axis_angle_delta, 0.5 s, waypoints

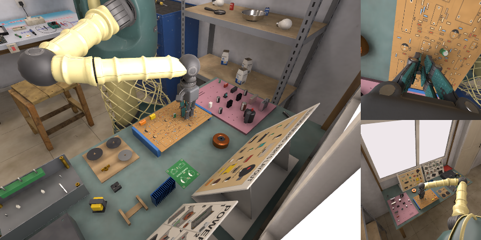R 514 -518 57, 0 0 -100, -84 55 0, 12. Base. Camera 644 -1177 629, -18 71 -68, 97 24 0

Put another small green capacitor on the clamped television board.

position: 0.0 0.0 0.2; rotation: 0.33 -0.09 0.94 0.4; gripper: 0.7
base: 0.0 0.0 0.0
